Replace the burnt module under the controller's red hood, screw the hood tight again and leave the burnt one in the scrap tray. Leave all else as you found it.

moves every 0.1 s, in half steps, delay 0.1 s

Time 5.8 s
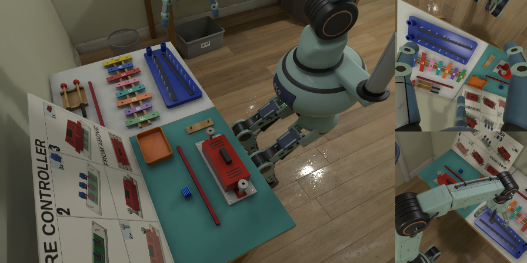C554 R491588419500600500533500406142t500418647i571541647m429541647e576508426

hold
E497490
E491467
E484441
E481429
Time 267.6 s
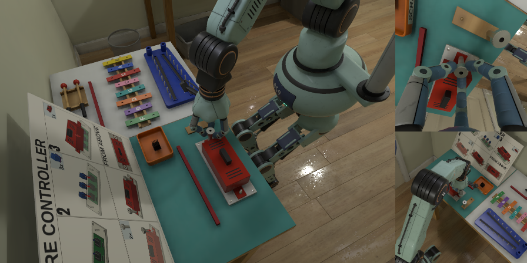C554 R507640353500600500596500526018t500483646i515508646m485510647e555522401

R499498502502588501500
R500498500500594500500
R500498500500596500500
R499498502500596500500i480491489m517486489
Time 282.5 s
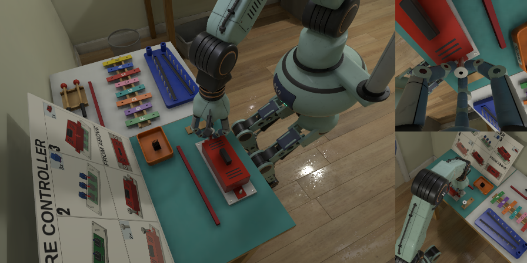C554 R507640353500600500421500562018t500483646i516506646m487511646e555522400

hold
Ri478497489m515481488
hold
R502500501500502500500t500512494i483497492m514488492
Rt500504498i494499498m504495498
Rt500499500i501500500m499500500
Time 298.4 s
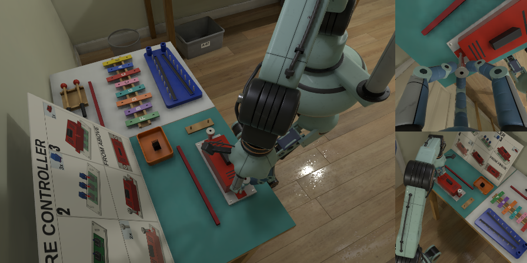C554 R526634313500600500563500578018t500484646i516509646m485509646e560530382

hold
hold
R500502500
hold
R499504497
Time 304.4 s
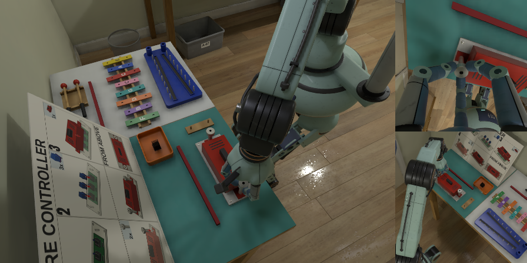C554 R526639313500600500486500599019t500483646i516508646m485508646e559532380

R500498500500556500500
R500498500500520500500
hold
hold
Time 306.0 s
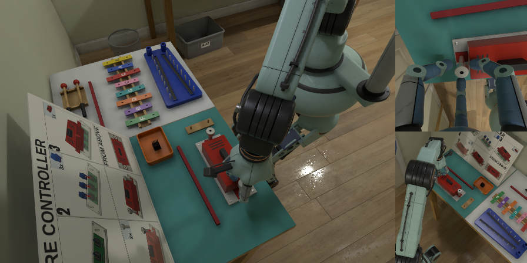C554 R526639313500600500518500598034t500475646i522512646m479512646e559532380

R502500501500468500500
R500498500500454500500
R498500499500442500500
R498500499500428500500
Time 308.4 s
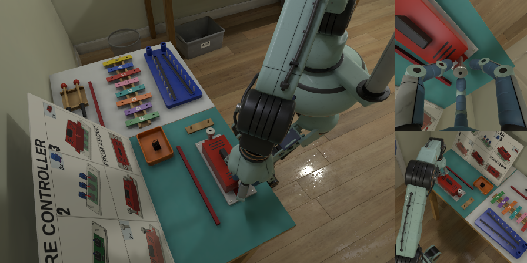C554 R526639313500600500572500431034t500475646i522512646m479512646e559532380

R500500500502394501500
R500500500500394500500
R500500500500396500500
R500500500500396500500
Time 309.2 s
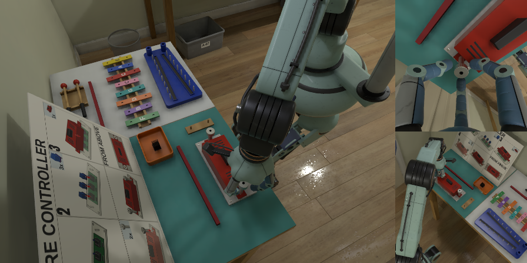C554 R526639313500600500569500573034t500475646i522512646m479512646e559532380

hold
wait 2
Rt500504500i496498500m503498500
hold
Rt500504500i496498500m503498500
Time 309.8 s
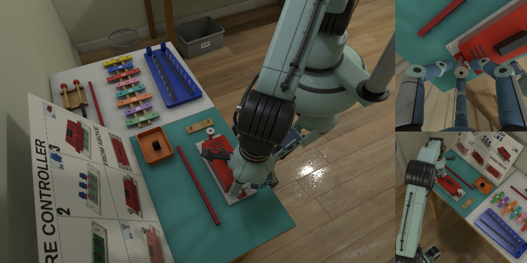C554 R526639313500600500561500579031t500477646i520512646m480512646e559532380

Rt500504500i496498500m504498500
Rt500504500i496498500
Rt500504500i496498500m504498500
Rt500499500i500500499m504498500
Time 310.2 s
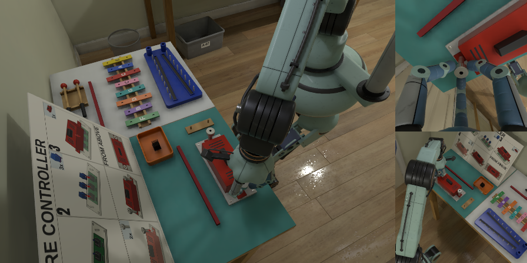C554 R526639313500600500561500579022t500481647i517510647m484510647e559532380

Rt500502499i497498498m502498499
Rt500507497i490494495m508495496
Rt500510496i487493494m510494494
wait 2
R500498500500512500500m510494495
R500498500500526500500i489493495
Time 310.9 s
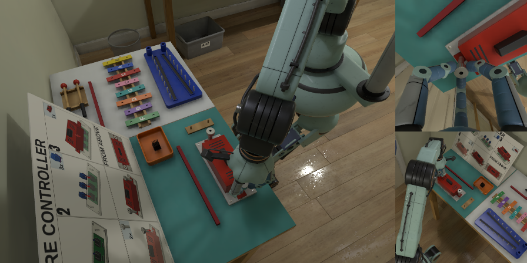C554 R526639313500600500562500578019t500482646i515509646m485509646e559532380

R500500500500538500500
R500500500500550500500
R500498500500566500500
R500500500500578500500
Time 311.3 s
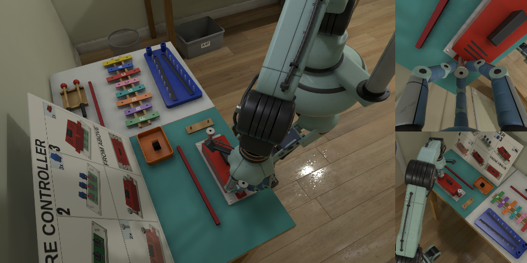C554 R526639313500600500584500554019t500482646i516508646m485509646e559532380

R500500500500588500500t500509496i488494494m511494494
R500500500500594500500t500511495i486493493m512493493
R500500500500598500500t500512494i484492491m514492492
R500498500500598500500i484491491m514491492
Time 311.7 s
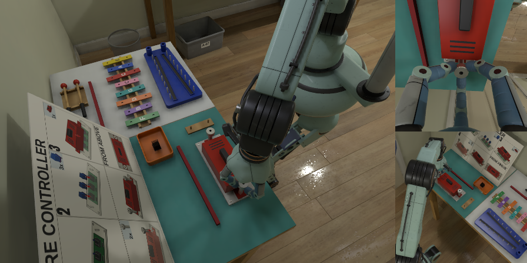C554 R526639313500600500598500480019t500483646i516509646m485509646e558532380

R500498500500600500500t500512494
R500498500500598500500
R500498500500598500500
R500498500500598500500
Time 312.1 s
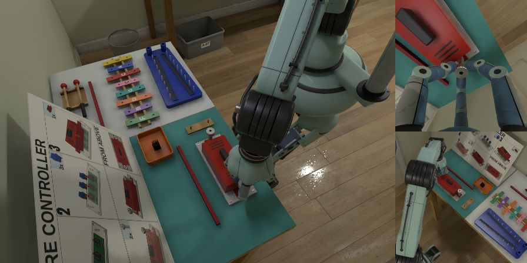C554 R526639313500600500559500419019t500483646i515508646m485509646e558532380

R501498498500600500500
R503498499500598500500
R503498499500598500500
R502498501500598500500
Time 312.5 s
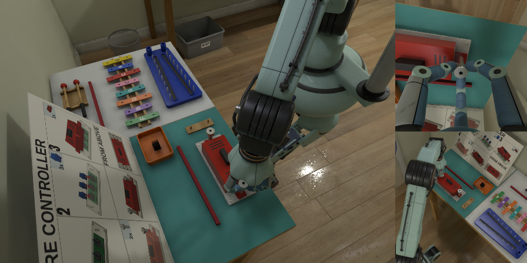C554 R526639313500600500497500400019t500482646i515508646m485508646e558532380

R500498500500600500500
R500498500500598500500
R502498501499598502500
R502498501499598502500
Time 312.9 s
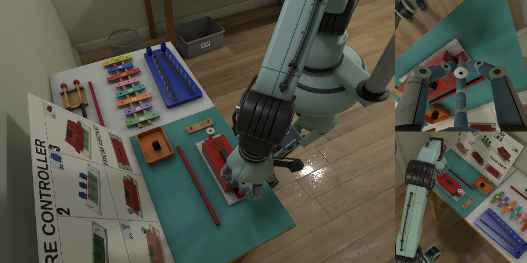C554 R526639313500600500430500428019t500483646i515508646m485508646e558532380

R501498498500600500500
R501498498500598500500
R500498500500598500500
R500498500500598500500
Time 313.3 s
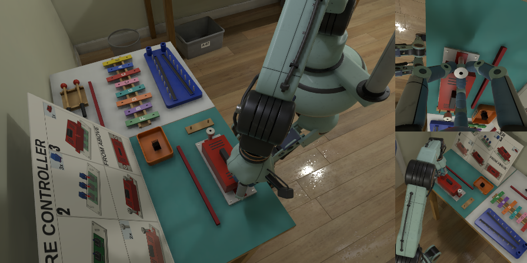C554 R526639313500600500400500504019t500483646i515509646m485509646e559532380

R500498500500598500500
R501498498500598500500
R503498499500598500500
R503498499499598502500
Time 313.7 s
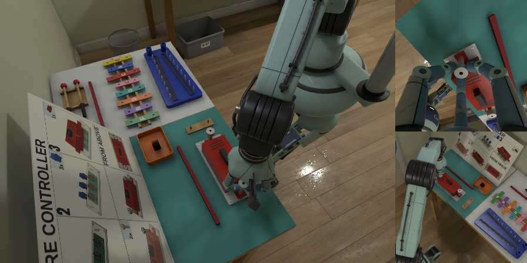C554 R526639313500600501423500564019t500483646i515509646m485509646e558532380

R502498501499600502500
R500498500500598500500
R500498500500598500500
R503498499500592500500
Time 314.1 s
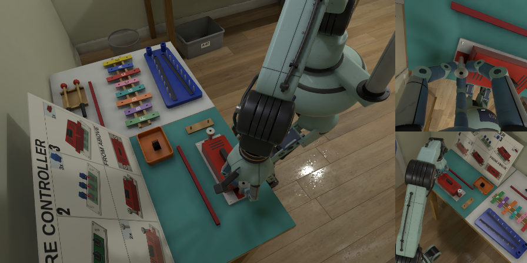C554 R526639313500600500487500599019t500483646i515509646m485509646e558532380

R503498499500558500500
R502498501500520500500
hold
hold
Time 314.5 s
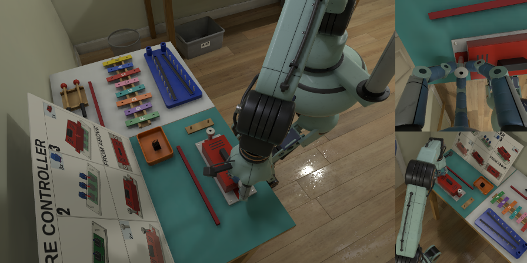C554 R526639313500600500522500598020t500482646i516509646m485509646e559532380

Rt500506497i492496496m507495496
Rt500501500i499500500m500500501
Rt500498500i502501500m498501500
Rt500496500i503502500m496502500
Rt500494499i504503499m495503499
Rt500495500i504503500m495503500
hold
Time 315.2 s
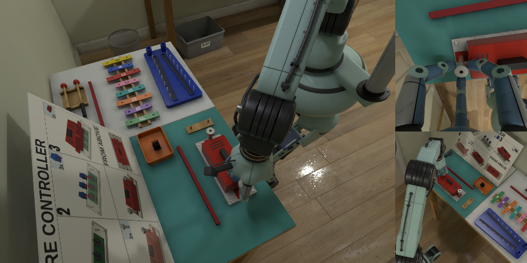C554 R526639313500600500522500598030t500476646i520511646m480512646e559532380

hold
hold
R498502499
R498502499500494500500
R500500500500482500500
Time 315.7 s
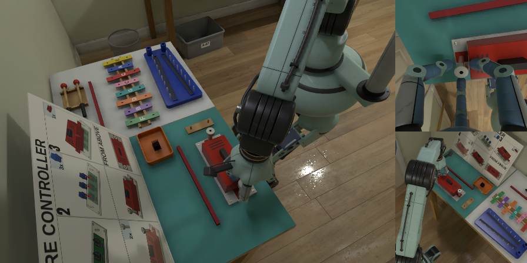C554 R526639313500600500521500598033t500475646i522512647m479513646e559532380

R500500500500468500500
R500500500500456500500
R500500500500442500500
R500498500500428500500
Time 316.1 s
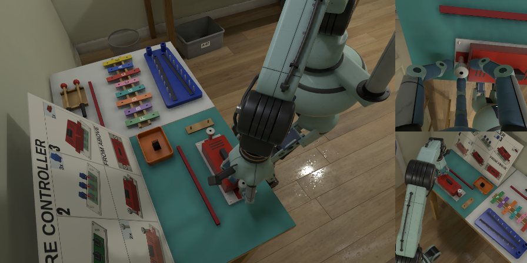C554 R526639313500600500487500599033t500475646i522512647m479513646e559532380

R500498500500416500500
R500500500500404500500
R500500500500396500500
R500500500500394500500
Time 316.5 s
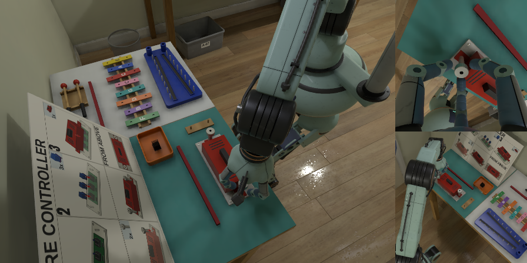C554 R526639313500600500426500567034t500475646i522512647m479513646e559532380

R500500500500394500500
R500500500501394498500
R500500500501396498500
R500500500500396500500
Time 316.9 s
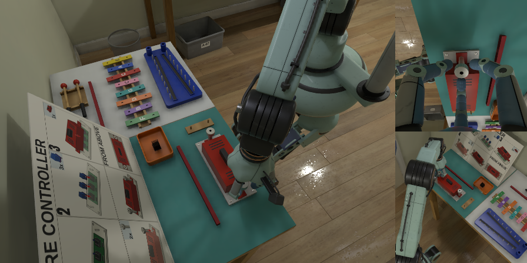C554 R526639313500600500400500503034t500475646i522512647m479513646e559532380

R500500500500392500500
R498500499500394500500
R498502499500394500500
R500502500500394500500
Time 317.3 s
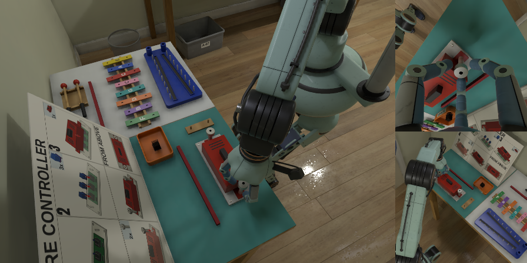C554 R526639313500600500436500423034t500475646i522512647m479513646e559532380

R502500501500394500500
R500500500500394500500
R500500500500394500500
R500500500500394500500
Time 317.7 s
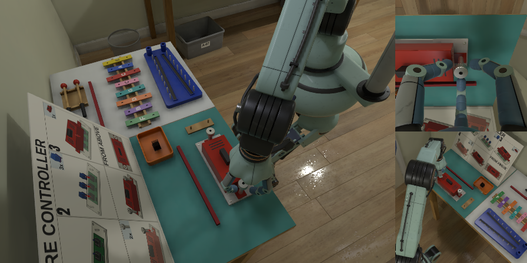C554 R526639313500600500511500401034t500475646i522512647m479513646e559532380

R500500500500396500500
R500500500502396501500
R500500500502396501500
R500500500500394500500
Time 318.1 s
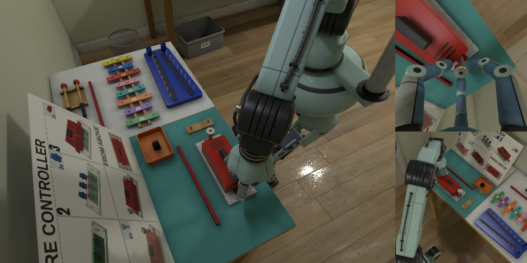C554 R526639313500600500579500438034t500475646i522512647m479513646e559532380

R500500500500394500500
R500500500500394500500
R501500498500394500500
R500500500500394500500
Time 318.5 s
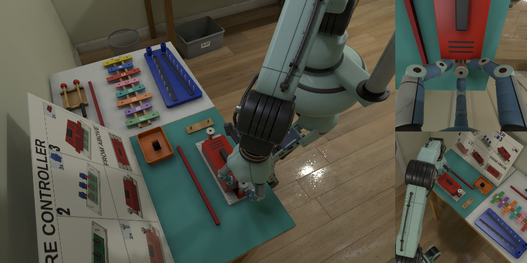C554 R526639313500600500599500513034t500475646i522512647m479513646e558532380

R500500500500394500500
R500500500500394500500
R500500500500418500500
R500500500500462500500
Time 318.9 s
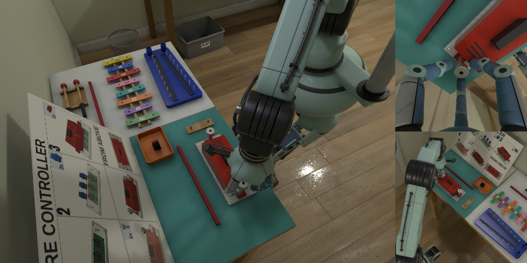C554 R526639313500600500565500576034t500475646i522512647m479513646e558532380

R500500500500490500500
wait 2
Rt500504500i496498500m503498500
hold
Rt500504500i495498500
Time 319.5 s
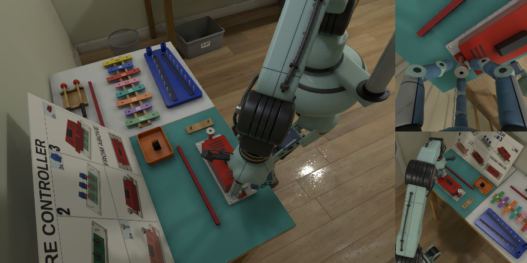C554 R526639313500600500561500579031t500477646i521512647m480512646e558532380

Rt500504500i495498500m503498500
Rt500504500i496497500m503498500
Rt500504501i495497500m503498501
Rt500499500i500500499m503498500
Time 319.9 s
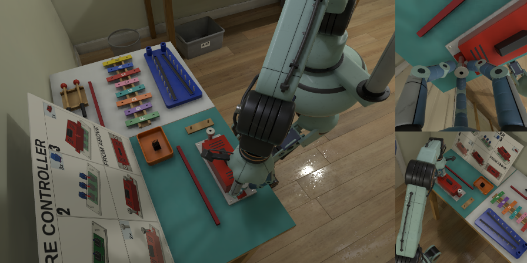C554 R526639313500600500561500579023t500481646i517510647m483510646e558532380

Ri500500499m501499500
Rt500506497i492495496m506497497
Rt500511496i487492494m511494494
Rt500509497m510494495
Rt500509496i487492493m511494494
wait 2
R500500500500512500500i487492494
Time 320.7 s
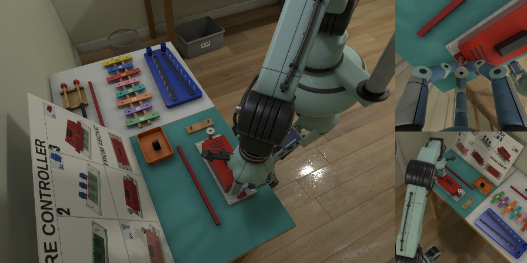C554 R526640313500600500561500579019t500483646i516509647m485509646e558532380

R500500500500524500500
R500500500500538500500
R500498500500552500500
R500498500500566500500
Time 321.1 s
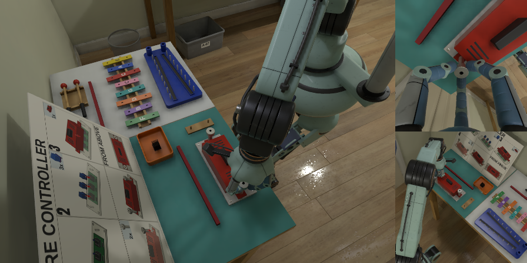C554 R526640313500600500577500563019t500483646i516509647m485509646e558532380

R500500500500578500500
R500500500500588500500t500510496i485493493m510493495
R502500501500594500500t500511495i483492491m512492493
R502500501500596500500t500512494i482491490m514491492
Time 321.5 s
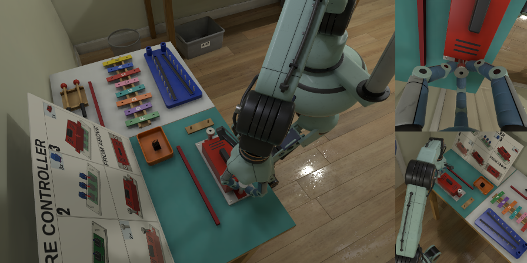C554 R526640313500600500600500498019t500482646i515509647m485509646e558532380

R502500501500598500500t500513494i482491490m515491492
R500500500500598500500
R500498500500600500500
R500498500500600500500
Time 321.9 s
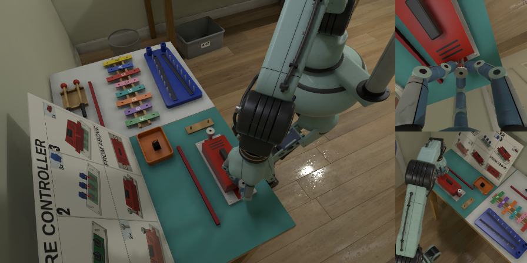C554 R526640313500600500572500431019t500483646i514509647m485508646e558532380

R500498500500598500500
R500498500500598500500
R500498500500598500500
R501498498500598500500
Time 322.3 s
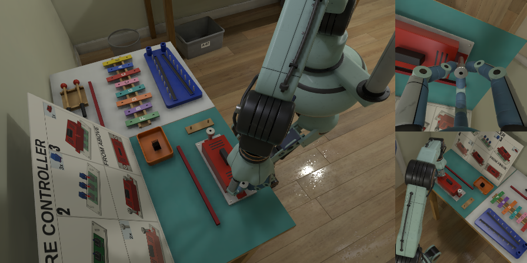C554 R526640313500600500506500400019t500483646i514509647m485508646e558532380

R501498498500600500500
R500498500500598500500
R500498500500598500500
R500498500499598502500
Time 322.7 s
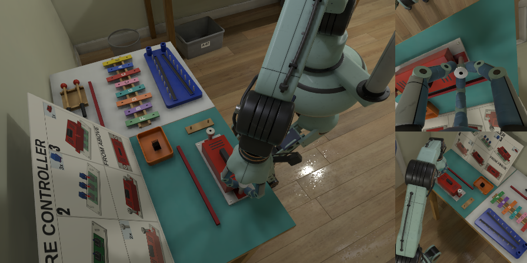C554 R526640313500600501437501423018t500483646i514509647m484508646e558532380

R500498500499598502500
R500498500500598500500m516493492
R500498500500598500500
R500498500500598500500
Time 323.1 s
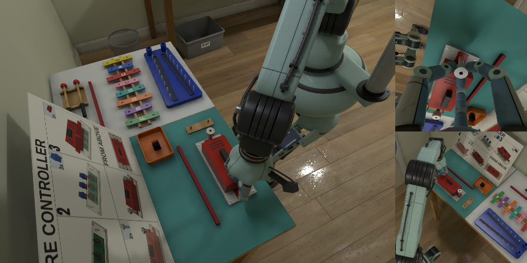C554 R526640313500600501403500477018t500483646i514509647m485509646e558532380

R500498500500600500500
R500498500500600500500
R500498500499596502500
R500498500499598502500
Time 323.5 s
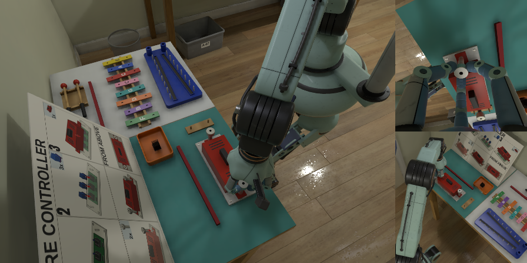C554 R526640313500600500413500549018t500483646i514509647m485509646e558532380

R500498500500598500500
R500498500500598500500
R502498501500600500500
R502498501500598500500
